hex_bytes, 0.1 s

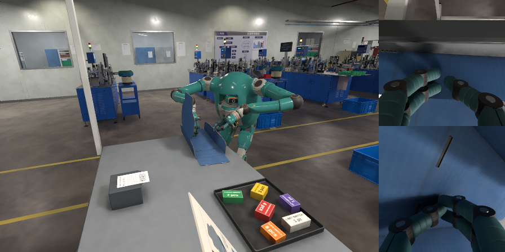R 13 484 1221, 7 85 -52, 64 -44 -63, 0, tips 0 -2 144, 12 3 144, -12 4 145. L 153 450 1201, -84 51 -19, 22 0 -97, 3, tips 0 11 145, 12 -10 146, -12 -8 146. Base. Camera 1304, -1 33 94, 100 3 0

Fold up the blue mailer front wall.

800800800800800800FFF8008008008008008008008008007E880981A8048337FDF85800800800800800800800800800800800800
